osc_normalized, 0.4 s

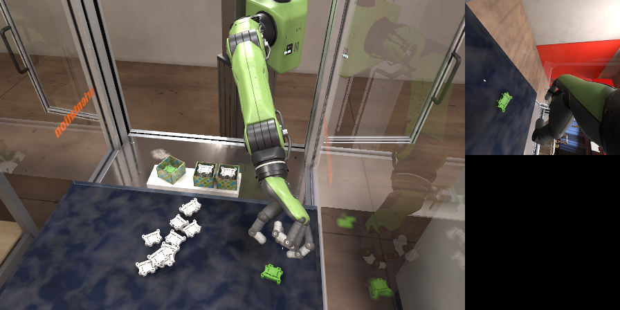R 710 -618 191, 27 -72 -64, 94 34 2, 28, tips 16 17 107, 16 77 107, 6 44 74, -10 40 66. Camera 947 -898 758, -59 45 -67, 60 80 0

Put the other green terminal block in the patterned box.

[0.002, 0.002, -0.241, 0.000, 0.000, 0.000, 0.42, 0.000, 0.000, 0.000, 0.000, 0.000, 0.000, 0.000, 0.000, 0.000, 0.000, 0.000, 0.000]
